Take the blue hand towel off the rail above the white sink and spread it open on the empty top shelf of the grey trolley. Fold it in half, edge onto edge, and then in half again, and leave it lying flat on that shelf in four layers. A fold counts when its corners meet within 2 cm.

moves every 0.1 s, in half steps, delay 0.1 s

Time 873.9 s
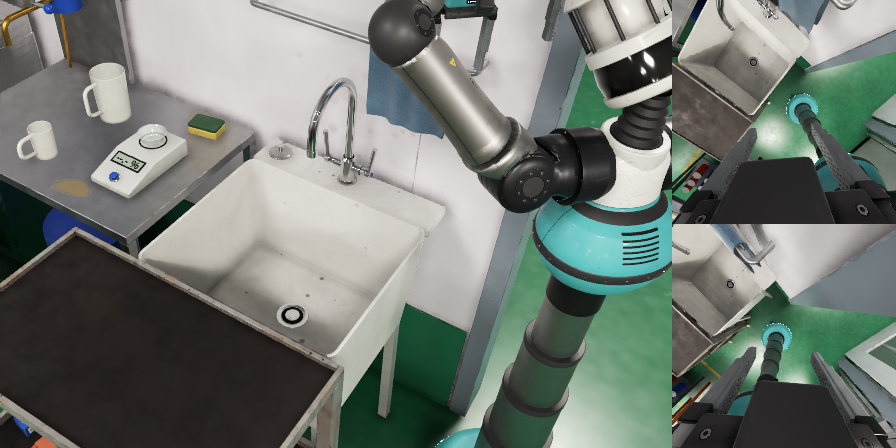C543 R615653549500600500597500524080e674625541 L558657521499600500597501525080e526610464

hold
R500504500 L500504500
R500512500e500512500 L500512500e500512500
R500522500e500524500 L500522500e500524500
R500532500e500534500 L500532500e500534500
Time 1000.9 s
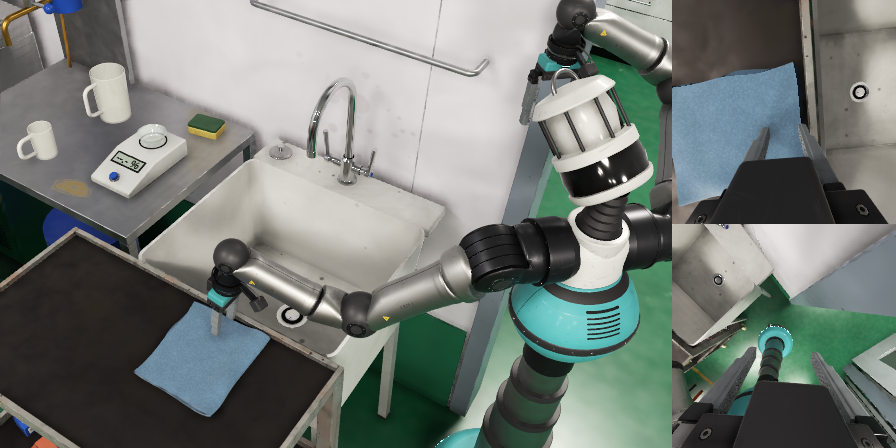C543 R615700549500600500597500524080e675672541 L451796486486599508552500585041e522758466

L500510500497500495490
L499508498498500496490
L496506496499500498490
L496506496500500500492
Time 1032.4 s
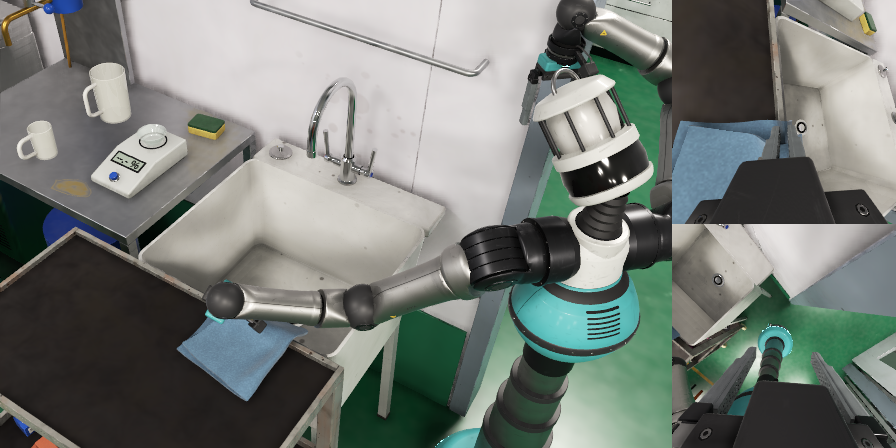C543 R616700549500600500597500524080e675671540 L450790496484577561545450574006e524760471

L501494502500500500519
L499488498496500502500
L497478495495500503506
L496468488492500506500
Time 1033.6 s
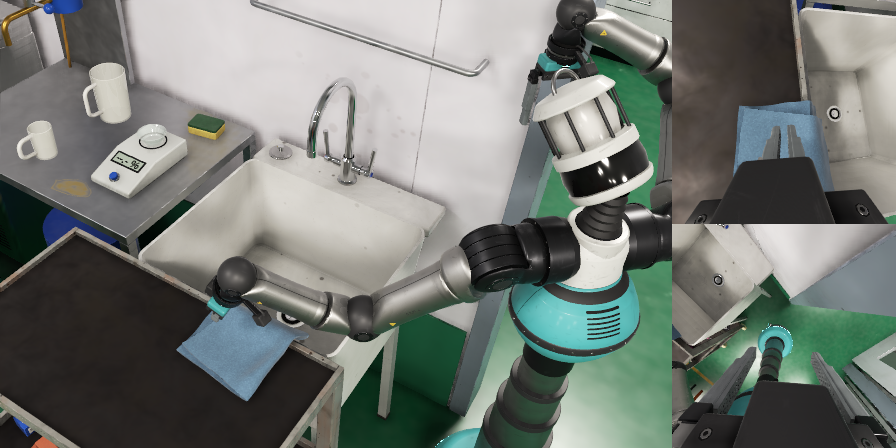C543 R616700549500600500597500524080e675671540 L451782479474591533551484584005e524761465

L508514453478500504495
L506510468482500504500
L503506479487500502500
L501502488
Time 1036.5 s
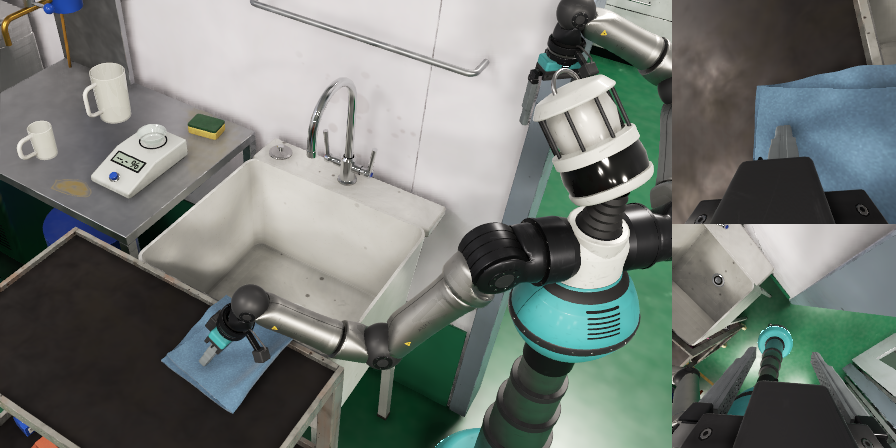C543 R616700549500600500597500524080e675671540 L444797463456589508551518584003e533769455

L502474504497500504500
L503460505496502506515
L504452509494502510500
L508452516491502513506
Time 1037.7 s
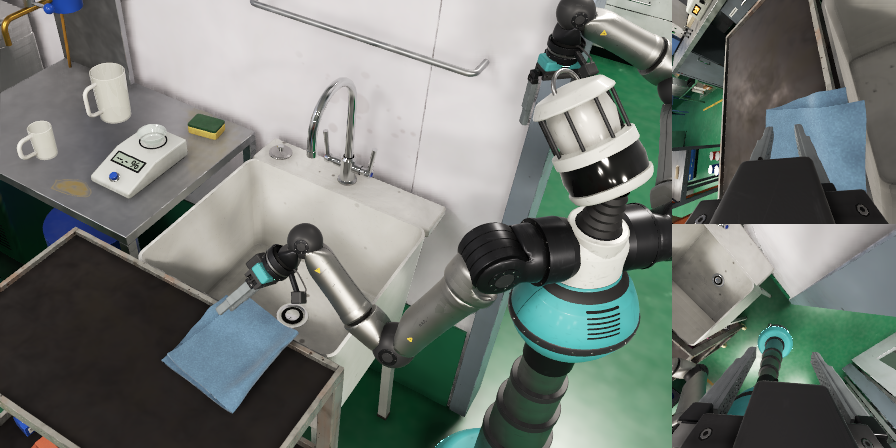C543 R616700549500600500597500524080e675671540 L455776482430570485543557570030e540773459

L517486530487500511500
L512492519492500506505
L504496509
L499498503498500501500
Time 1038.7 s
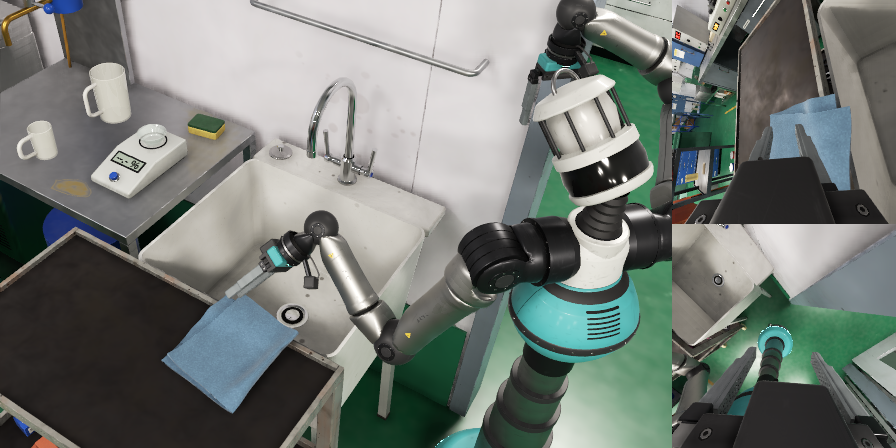C543 R616700549500600500597500524080e675671540 L458773488425563479538567564032e541774461

hold
L502502499
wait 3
L504502507495500503500
L511506517491500504500
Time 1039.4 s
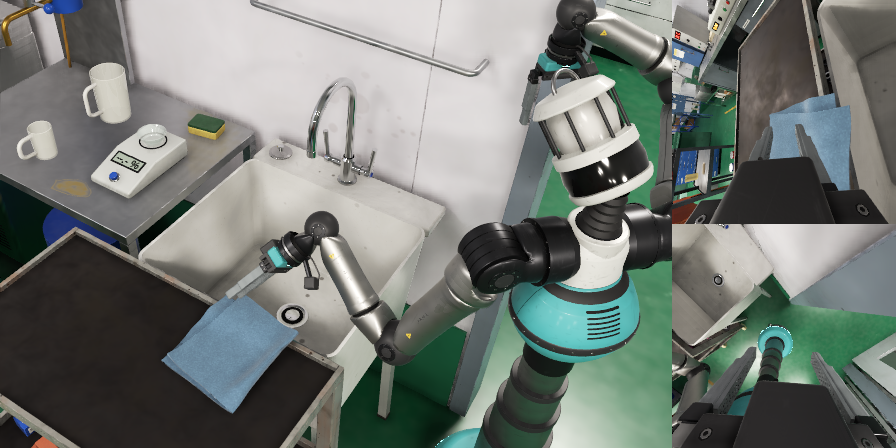C543 R616700549500600500597500524080e675671540 L458773488425563479538567564032e542774461

L519514529486500507500
L527520540479498511504
L534524550473498513500
L537528555470498515500
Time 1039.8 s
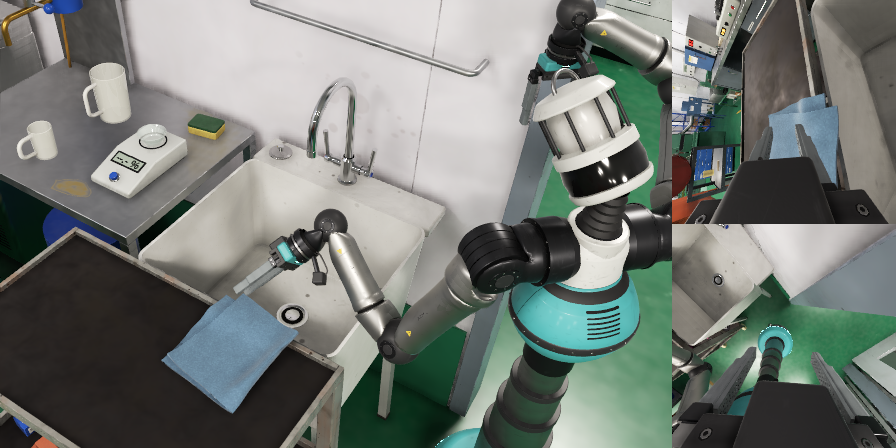C543 R616700548500600500597500524080e675671540 L462776494422556472534576556033e544775463

L532534551470496517497
L526538543472496516500
L516542532475496513500
L505546520479496511500
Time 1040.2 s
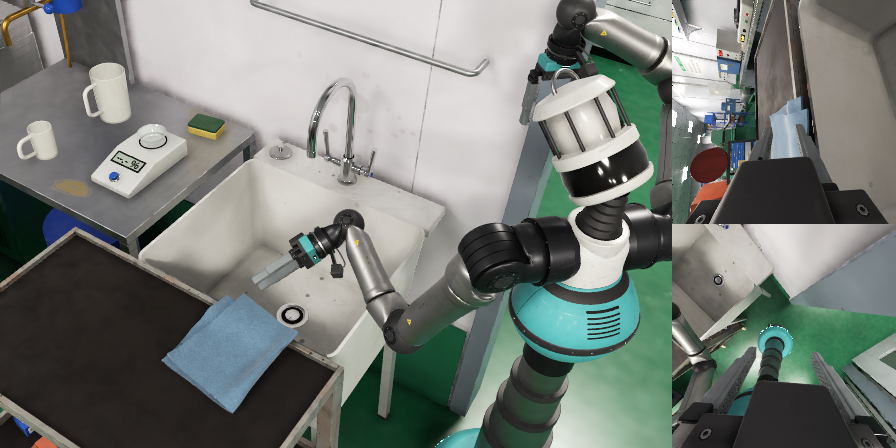C543 R616700549500600500597500524080e675671540 L469783505417538459522590538033e547776470

L493542508482498509500
L484534499487498506500
L477522489492498502500
L473512487496500500500
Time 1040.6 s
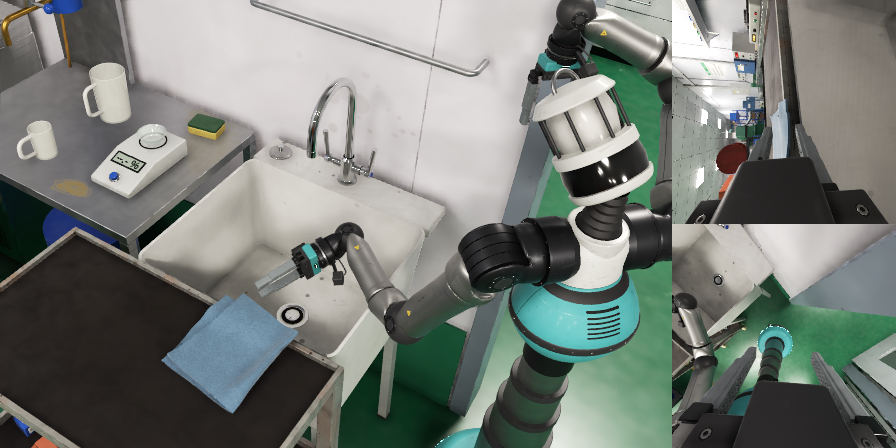C543 R616700549500600500597500524080e675671540 L468792507416526452515596525033e547775475

L472504485
L475502486
L483500488
L489500492
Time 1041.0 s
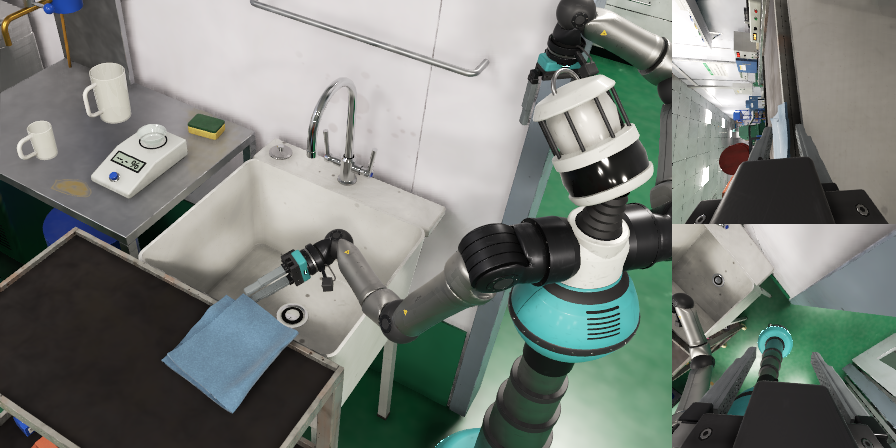C543 R616700549500600500597500524080e675671540 L463794504416524452515596523033e545774474

hold
hold
L500500500500500500467
hold
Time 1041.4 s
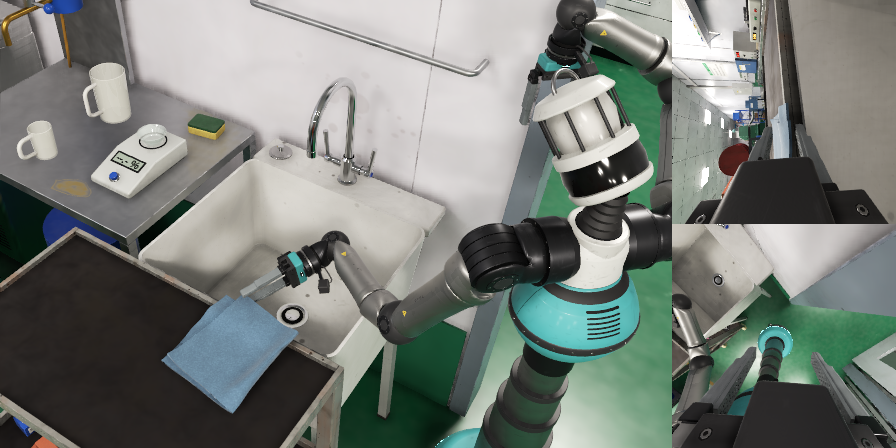C543 R616700549500600500597500524080e675671540 L461794503416525452515596524033e544774473

hold
hold
hold
hold
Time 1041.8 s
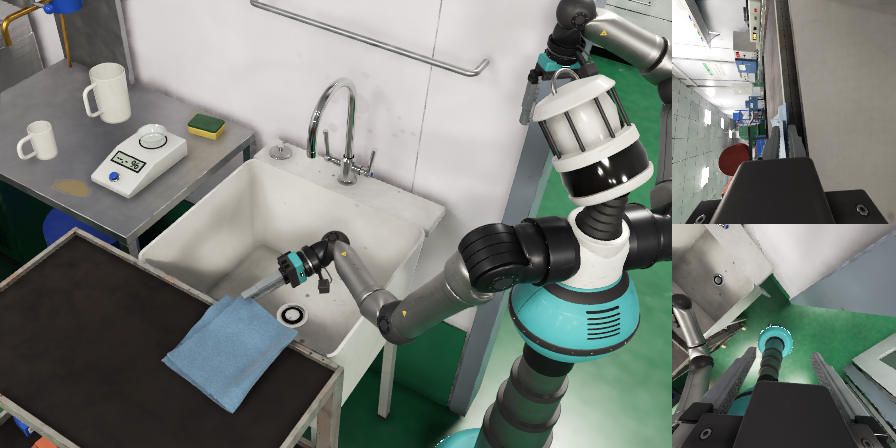C543 R616700549500600500597500524080e675671540 L461794503416525452515596523006e544774473

hold
hold
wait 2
L499496498502500499500
L496490497504500498500
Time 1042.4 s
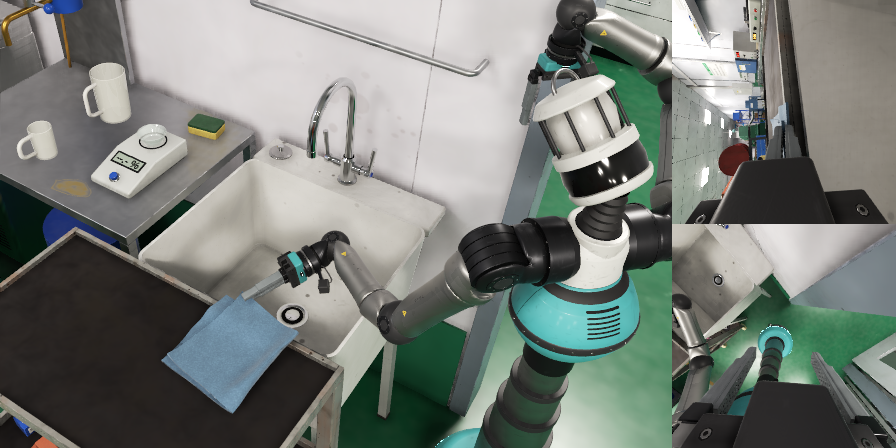C543 R616700549500600500597500524080e675671540 L461794503416525452515596524003e544774473

L496480496507500496500
L495474494509500496500
L490472494511500495500
L487472496508500494500
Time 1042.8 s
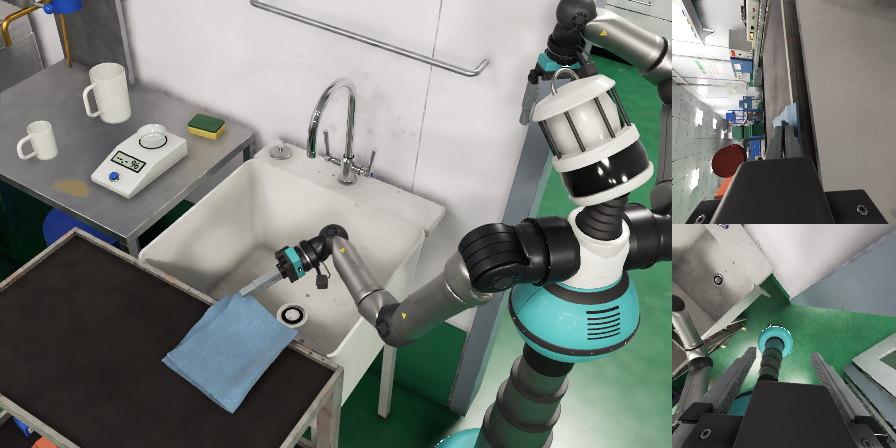C543 R616700549500600500597500524080e675671540 L460789502417530454518594529003e543774472

L482478500506500495500
L479488506
L477500512499500503500
L478510513494500505500
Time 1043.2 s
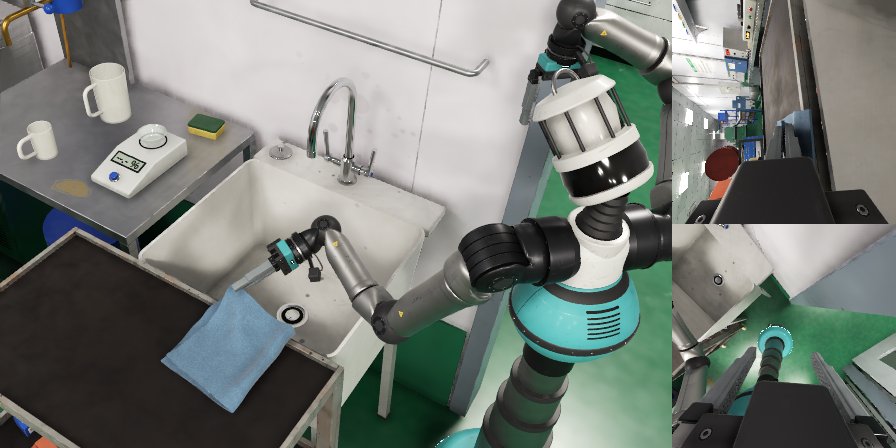C543 R616700549500600500597500524080e675671540 L456785503418534455520592533003e541772472

L484516513489500505500
L488520513489500505500
L494522510490500507500
L496522506492502506500
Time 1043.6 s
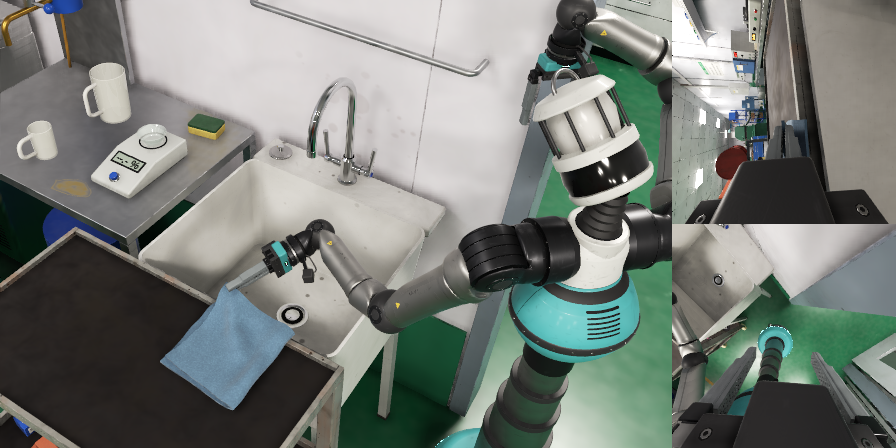C543 R616700549500600500597500524080e675671540 L452789505416526452515595525003e539770477

L498516505493502504500
L497510504495500503500
hold
hold
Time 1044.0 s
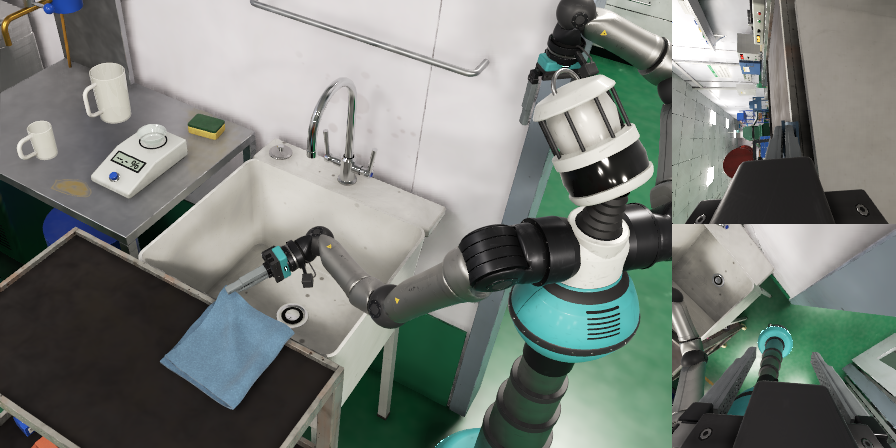C543 R616700549500600500597500524080e675671540 L452792506415522451513597521003e539769480

hold
hold
L500500500498500501509
L499498498498500501515
L501496497500500500505
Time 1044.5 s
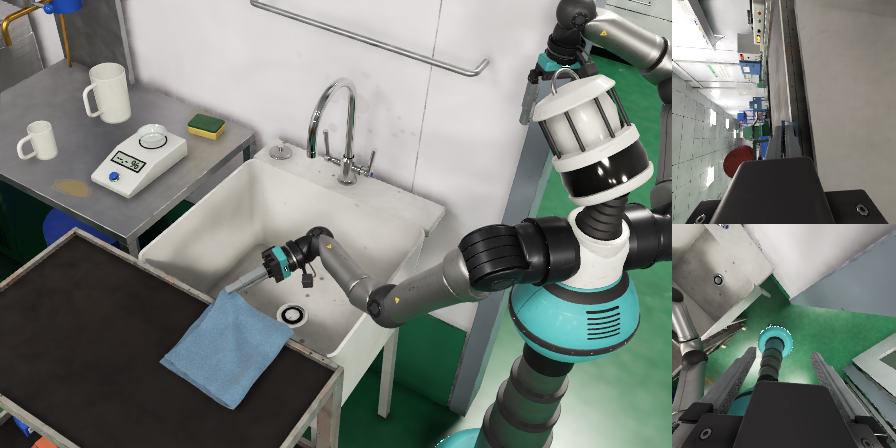C543 R616700549500600500597500524080e675671540 L452792506415521451512597521004e539769480

L503496496
L507494501
L514494506500500500507
L522490513502500499500
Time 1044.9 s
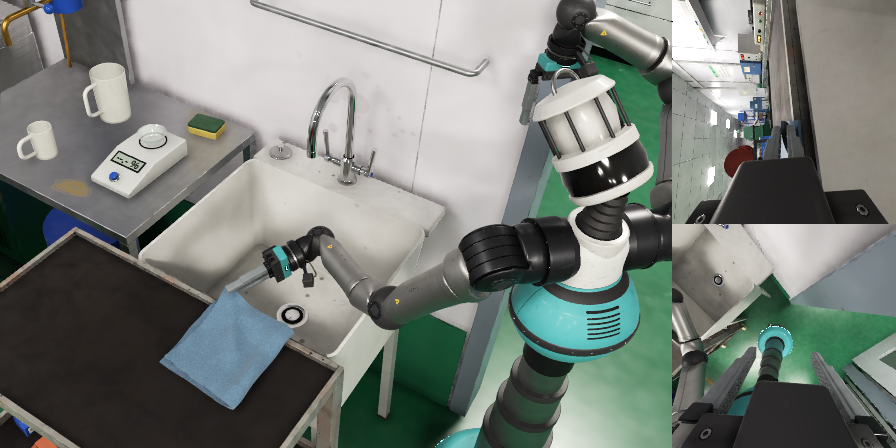C543 R616700549500600500597500524080e675671540 L452791506415521451513597521008e539769479

L526486516504500498507
L521480512508500494500
L511472504513500491506
L501462493521500487500
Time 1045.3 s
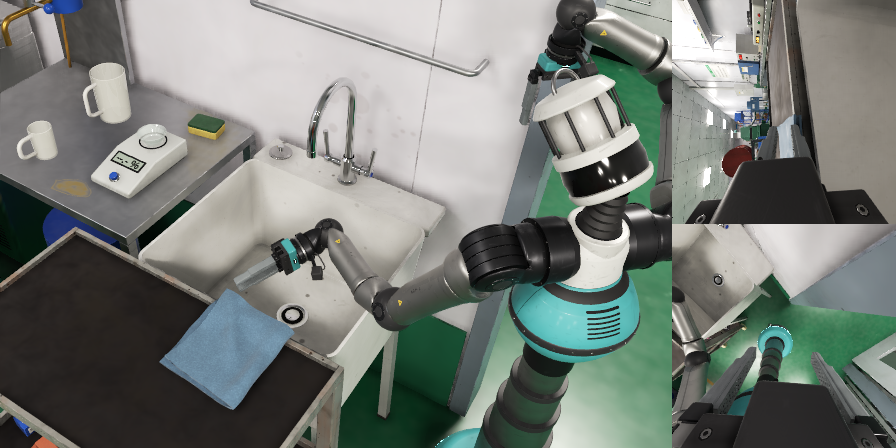C543 R616700549500600500597500524080e675671540 L457788509416525452515596524019e541770479

L493454486526500485505
L485454479530500483500
L479460472531500482500
L476470465531500482500
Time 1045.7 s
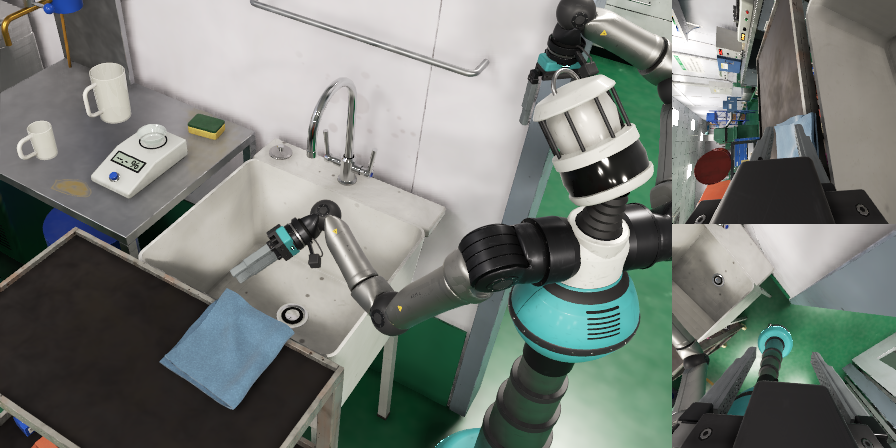C543 R616700549500600500597500524080e675671540 L456779506420543459525587541030e540770476

L472482458531500482500e478492478
L466494450531500482500
L462504445531502482505
L461506444530502485500
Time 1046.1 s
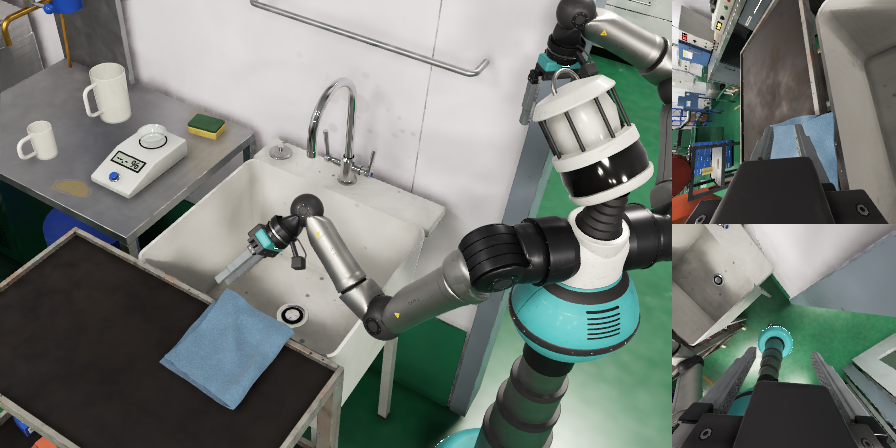C543 R616700549500600500597500524080e675671540 L450774497427562472537570561030e535769472

L462506443530500485500
L462508443532500484500
L462510445531502482503
L462514447531502482500
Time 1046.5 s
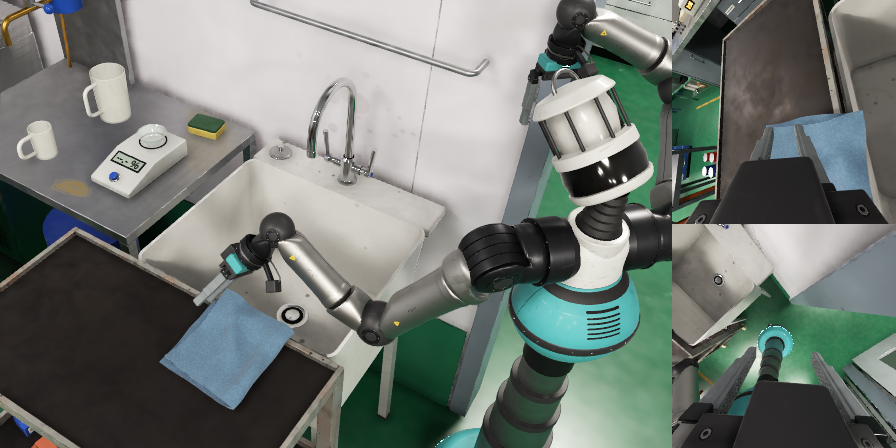C543 R616700549500600500597500524080e675671540 L441776484436576489545549575030e531767467

L466520450532500484503
L470530453532500484500
L471536456531500487504
L474536462528500488500
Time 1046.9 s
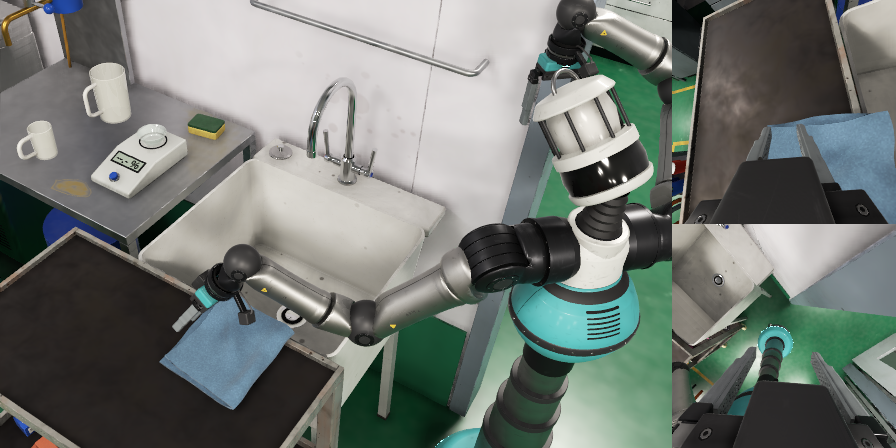C543 R616700549500600500597500524080e675671540 L433781473447584510551522583036e525762463

L478534469523500488500
L485524479518500491500
L491516487512500496500
hold
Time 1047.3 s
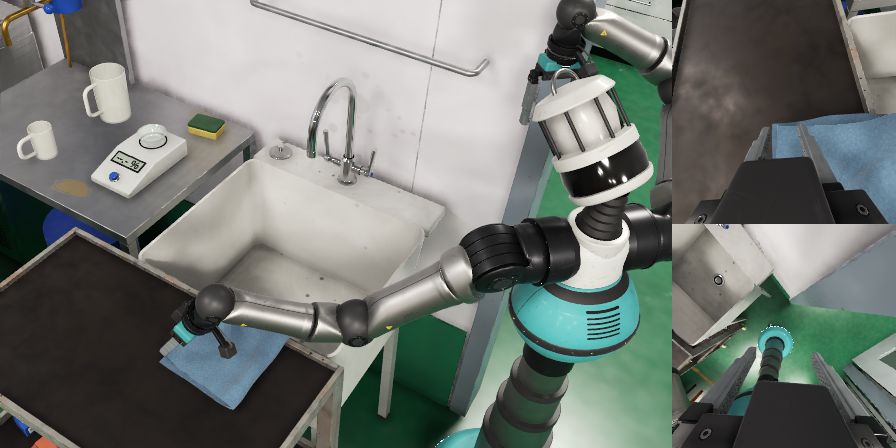C543 R615700548500600500597500524080e675671540 L428788466454585526552502585039e520757459

L499502498500500500500
hold
hold
L500504500
L500510500500500500504
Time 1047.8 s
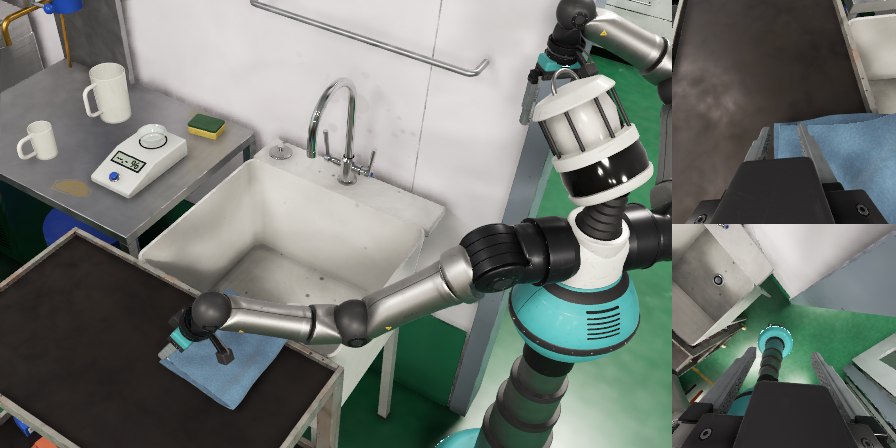C543 R616700549500600500597500524080e675671540 L428789465455585528552500585039e520756458

L498520501
L498526501
L498528501
L498526501
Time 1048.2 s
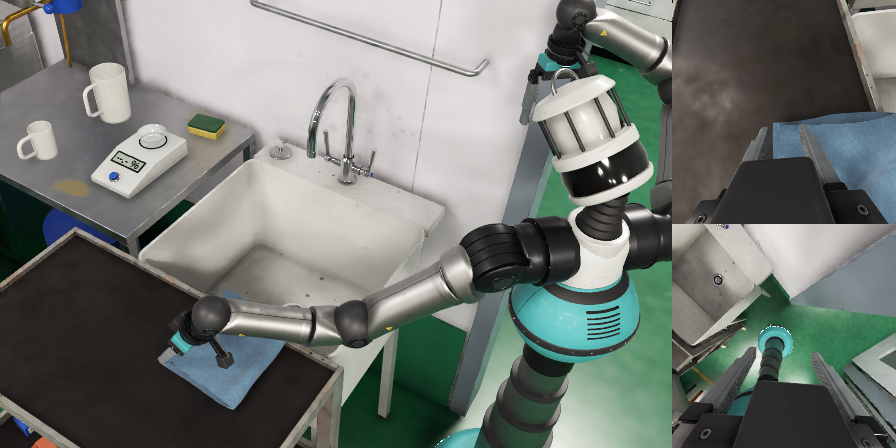C543 R616700549500600500597500524080e675671540 L428793465455585528552500585043e520757458

L498520501
L499514503500500500488
L503508505
L504502509500500500478
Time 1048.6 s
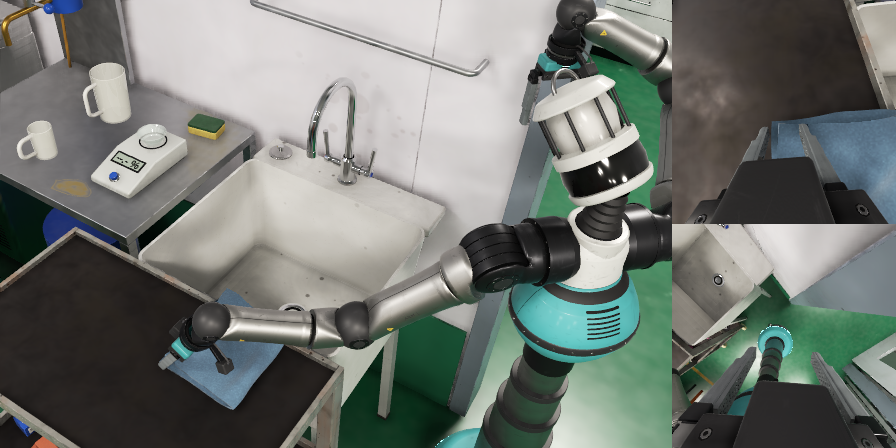C543 R616700549500600500597500524080e675671540 L427797465455585528552500585043e520757458

L504502509
L504502509500500500490
L506502508500500500490
L506502508499500498492
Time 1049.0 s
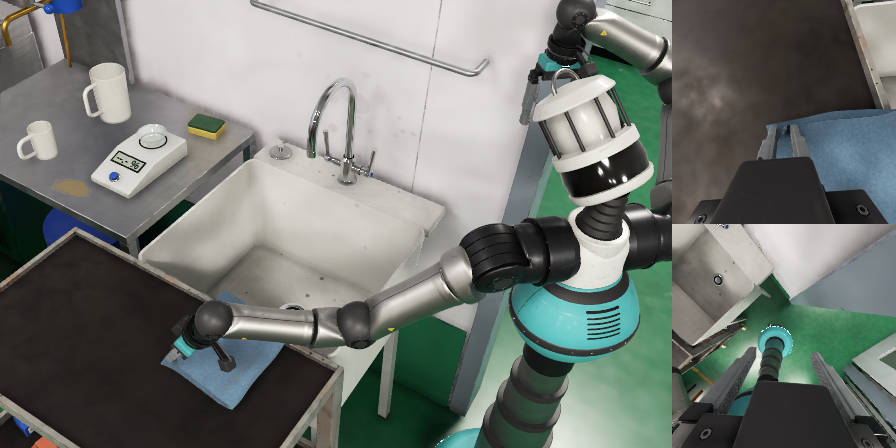C543 R616700549500600500597500524080e675671540 L428797467454585528552500585016e522758459

L505504511499500498493
L505506511
L505506506
hold
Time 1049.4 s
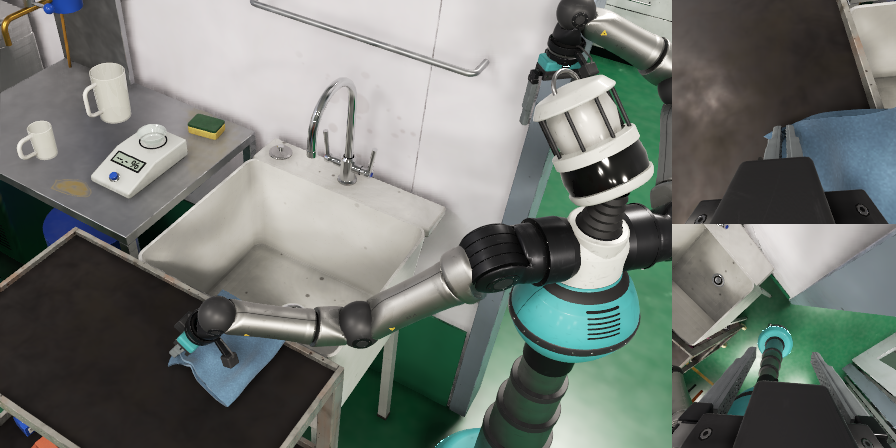C543 R616700549500600500597500524080e675671540 L429797469454585528552500585006e522759460

hold
L501502502500500500490
L500494500
L499486498499500498500
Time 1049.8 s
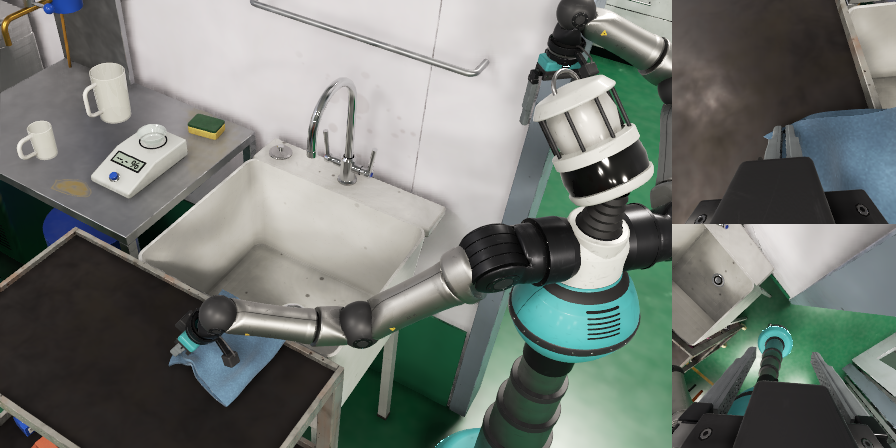C543 R616700549500600500597500524080e675671540 L429797469454584528552500585004e523760460

L496476497
L494470496500500500500
L490470494503500501500
L486478489505500502500
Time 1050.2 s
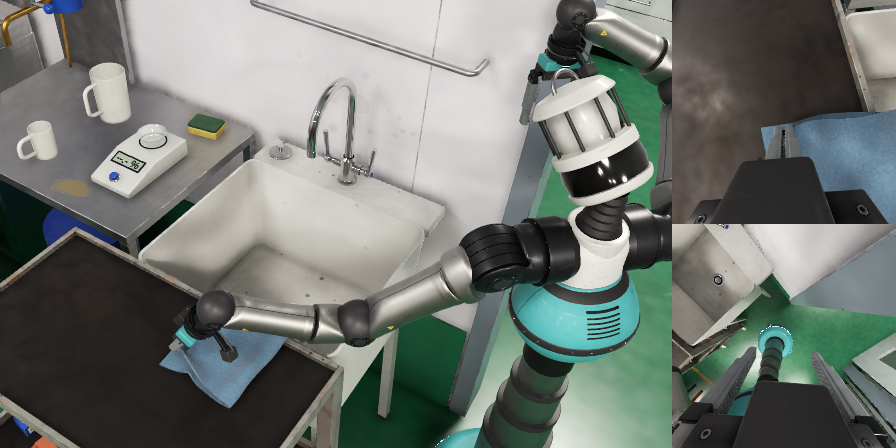C543 R616700549500600500597500524080e675671540 L429792469455585527552500585003e521758460

L482488487507500501500
L479498486507500501500
L482508487508500503500
L488514490508500503500
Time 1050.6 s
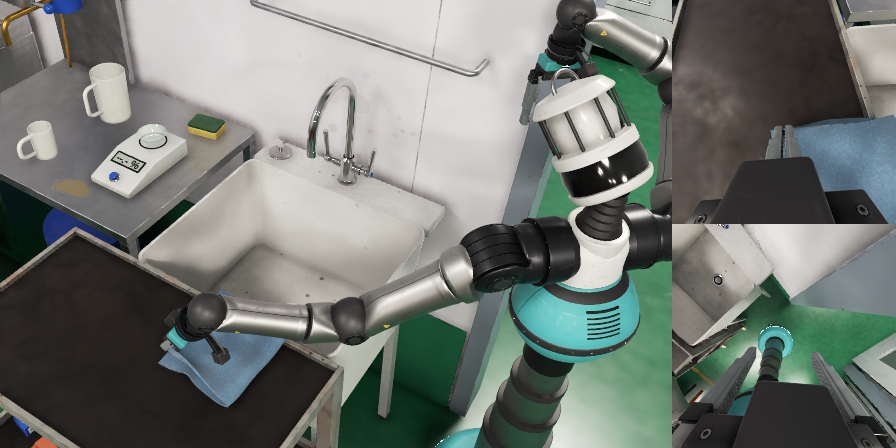C543 R616700549500600500597500524080e675671540 L425789466454583531552496585003e518754458

L490516494507500501500
L494514496506498499500
L496510497
L499506498
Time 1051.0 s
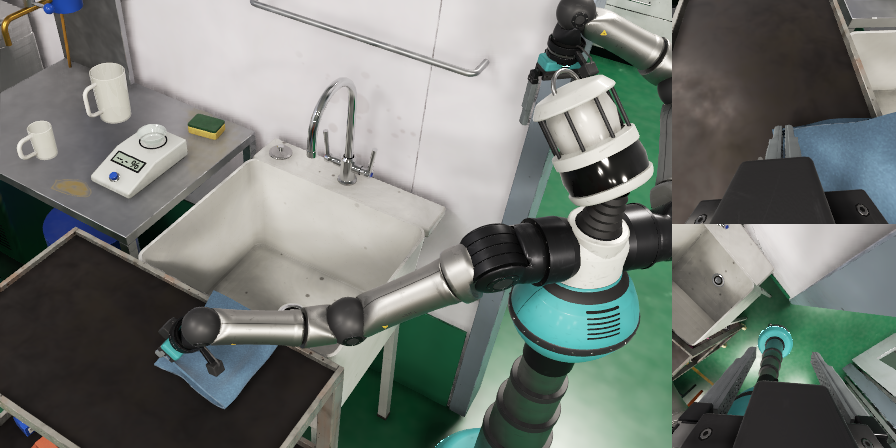C543 R615700549500600500597500524080e675671540 L423792465454581536552492585003e517752456

hold
hold
L499502498500500500515
L498502496500500500507
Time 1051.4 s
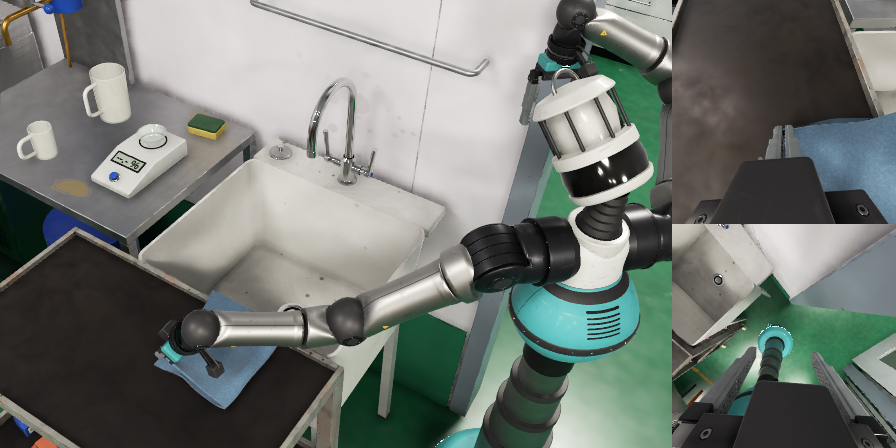C543 R616700549500600500597500524080e675671540 L423793465453581536552492585003e517752456

L497498495
L495494494
L496486491498502501505
L497476490496502500500
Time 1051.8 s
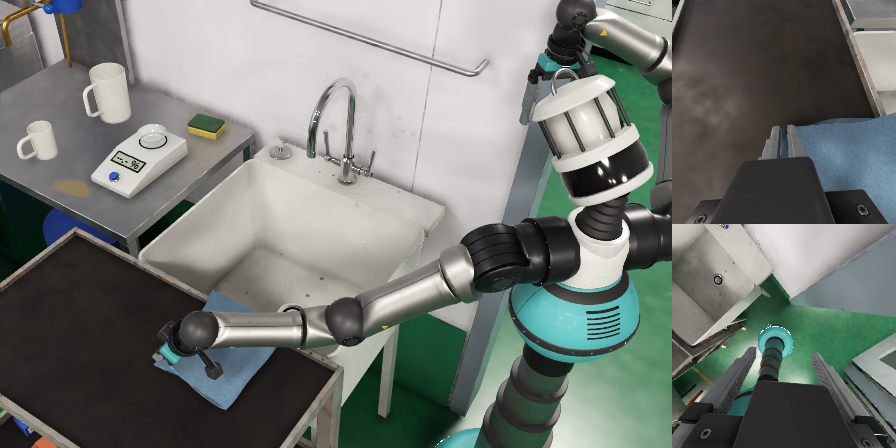C543 R616700549500600500597500524080e675671540 L422793464453581536552492585010e516751455

L510470497491500500500
L525472505486500503496
L544482516480500505500
L560492526478498504497
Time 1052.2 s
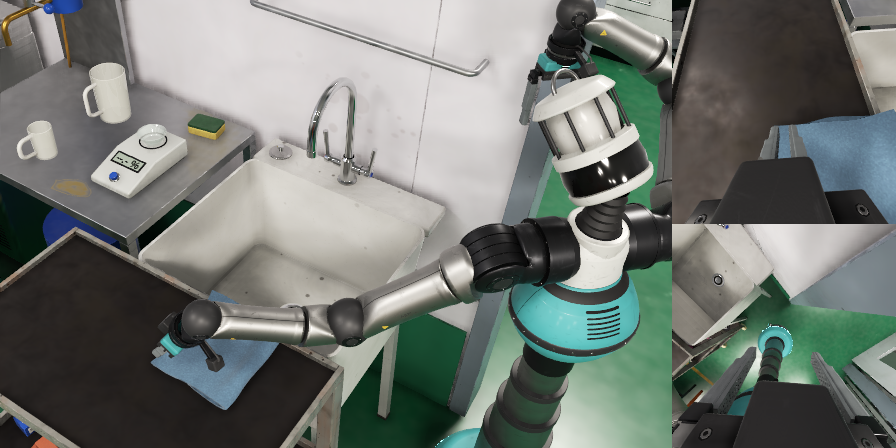C543 R615700549500600500597500524080e675671540 L424787463453583531552498585010e517753456

L574504537475498508500e564566535
L583512541473500509500
L581516542475500508500
L572520536479500506495
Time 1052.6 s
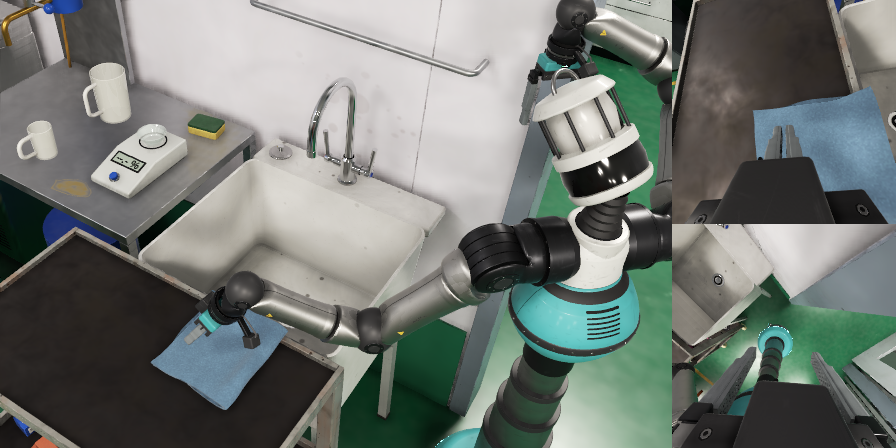C543 R616700549500600500597500524080e675671540 L440787470447584514551517584005e531768462

L556526528483500506500
L541532520487500504500
L524532513490500503500
L512530505
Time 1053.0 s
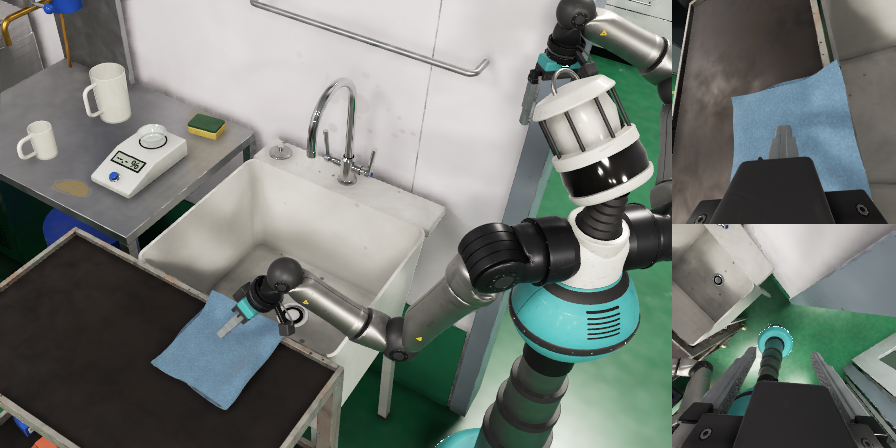C543 R616700549500600500597500524080e675671540 L453792476443582503549532581000e545776464

L505524502498500501500
L505516502
hold
L502502504
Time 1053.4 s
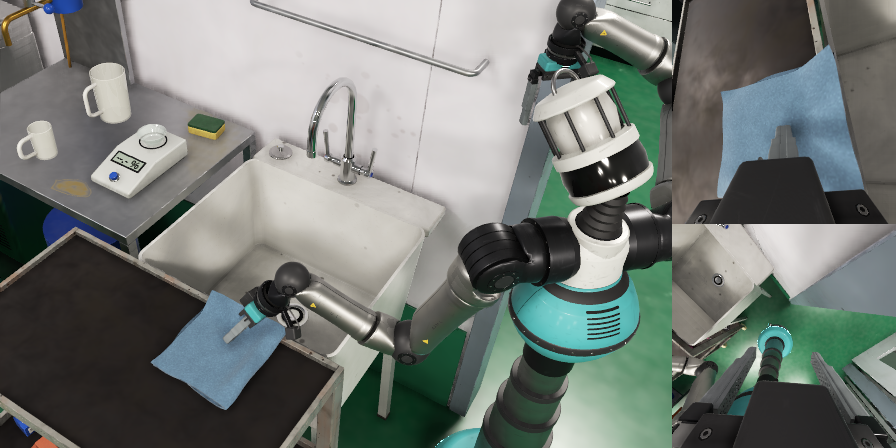C543 R616700549500600500597500524080e675671540 L455797477442581501549534580000e549777464

L503502505
L504502509
L506502508
L506502508
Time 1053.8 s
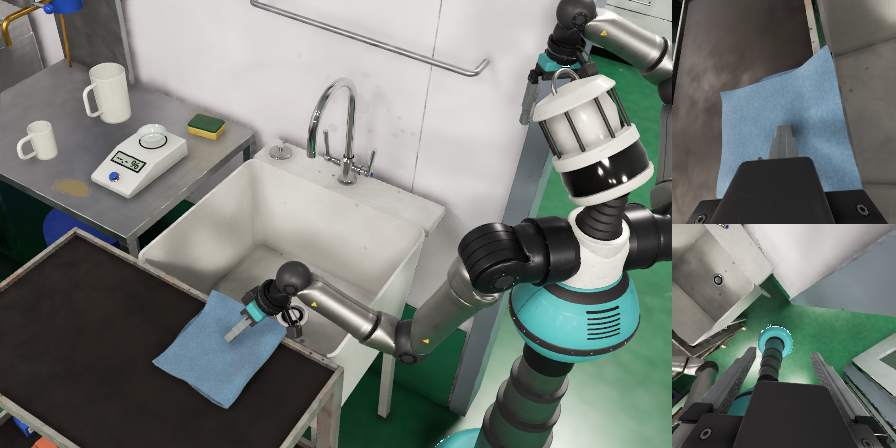C543 R616700549500600500597500524080e675671540 L455797478442581501549534580000e549777464

hold
L502500504500500500514
L502494504498500501507
L501486502495500503512
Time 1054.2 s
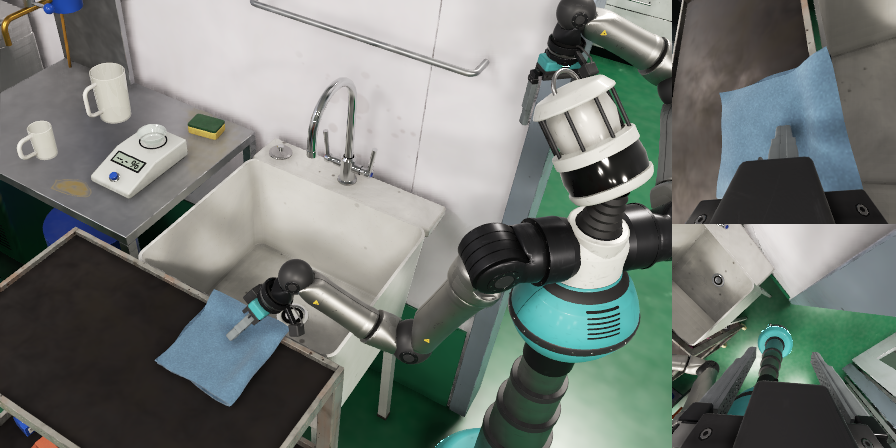C543 R616700549500600500597500524080e675671540 L456797479442581501549534580000e550778465

L498472501494500505500
L499460503490500507512
L505454506486500507500
L508454512482500509505
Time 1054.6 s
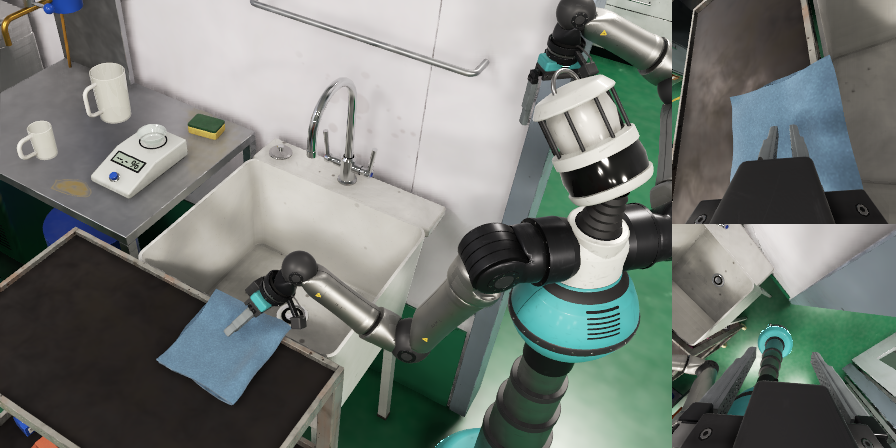C543 R616700549500600500597500524080e675671540 L457791480439579496547540578020e549777465

L514464520479500513500
L521476528476500514500
L526486534472498516500
L529492539470498515505
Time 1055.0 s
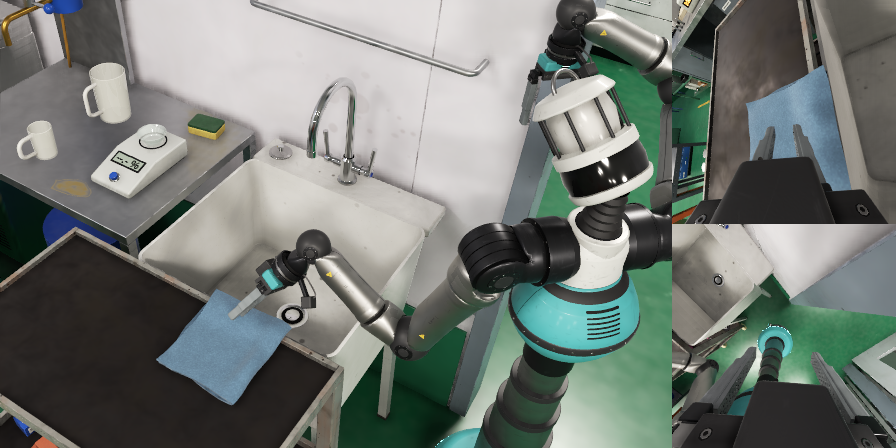C543 R616700549500600500597500524080e675671540 L460783484432572485543556571025e550777466

L532496542470498515500
L532496542472498516500
L532498542472498516500
L531500540471498514503
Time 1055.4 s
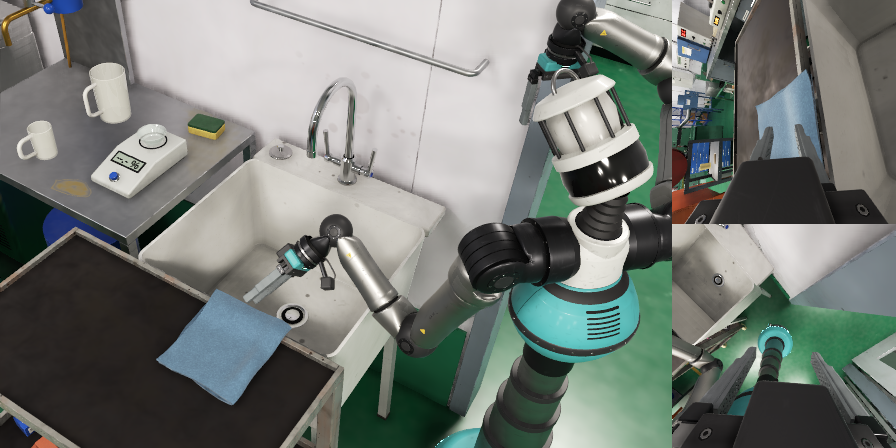C543 R616700549500600500597500524080e675671540 L467782493425558469534575557030e554778469

L526508534471498514500
L522520527471498514500
L515532517473498513500
L510540511478498513500
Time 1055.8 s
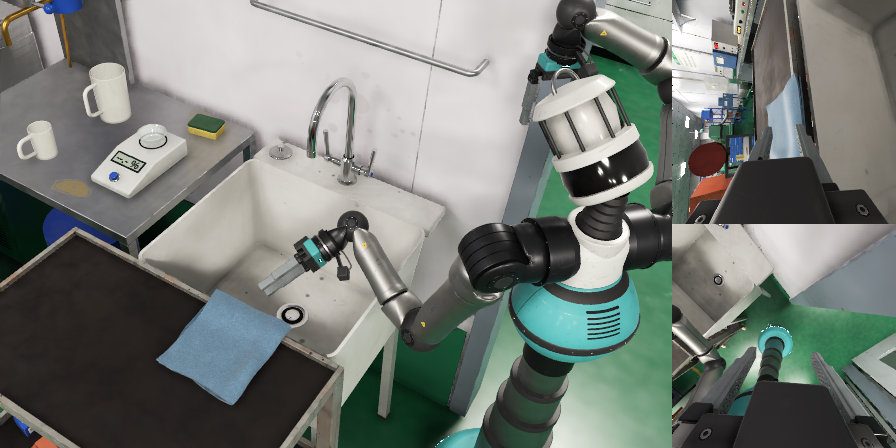C543 R616700549500600500597500524080e675671540 L473784501420540456524589539033e556779473

L506542504479498513500
L505540502482498509500
L503530501487498506500
L502518499493498504500
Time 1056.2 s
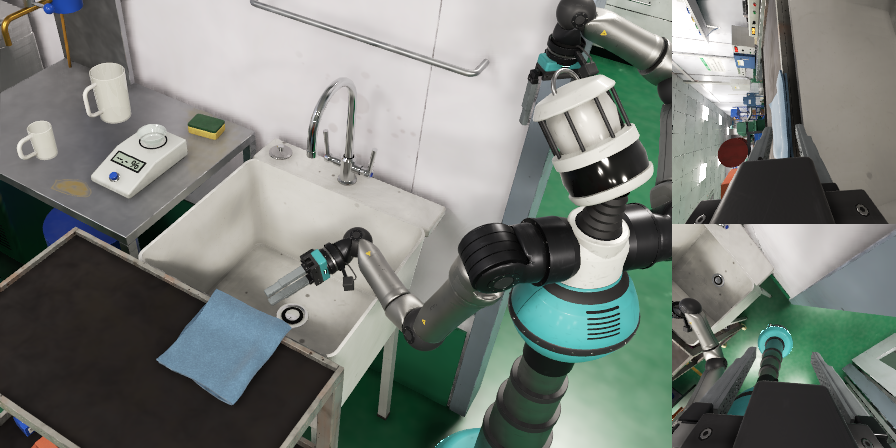C543 R616700549500600500597500524080e675671540 L475792502417525450514596524033e557779474

L501508497
L500504500
hold
hold
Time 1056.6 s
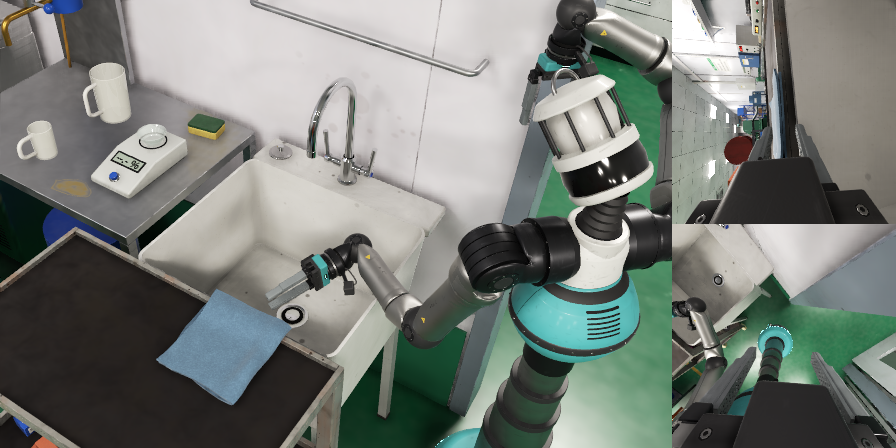C543 R616700549500600500597500524080e675671540 L475795502417522448512597521033e557778475

L495500498
L489500496
L481500494
L478502491
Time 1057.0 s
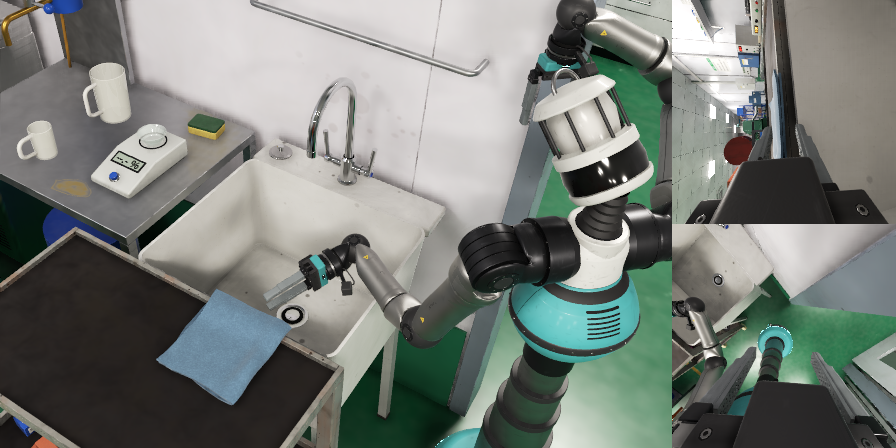C543 R616700549500600500597500524080e675671540 L473795502417522448513597521033e557778475

L474502488
L470500486
L471500483
L474500484
